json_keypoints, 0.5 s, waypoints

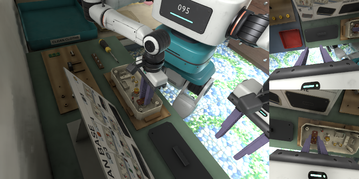R 380 57 46, 0 0 -100, -32 -95 0, 25. L 438 360 189, 0 0 -100, -33 -94 0, 50. Base. Camera 765 289 583, -54 -40 -74, -67 74 9
{"right": {"points": [380.1, 57.0, 166.5, 387.2, 78.1, 46.4, 372.6, 35.6, 46.5]}, "left": {"points": [437.8, 359.7, 309.2, 426.5, 326.9, 189.2, 449.5, 392.9, 189.3]}, "base": [0.0, 0.0, 0.000]}

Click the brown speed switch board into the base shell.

{"right": {"points": [380.3, 56.2, 168.5, 383.3, 65.3, 48.4, 376.8, 46.4, 48.5]}, "left": {"points": [437.8, 359.7, 309.7, 426.5, 326.9, 189.6, 449.5, 392.9, 189.7]}}
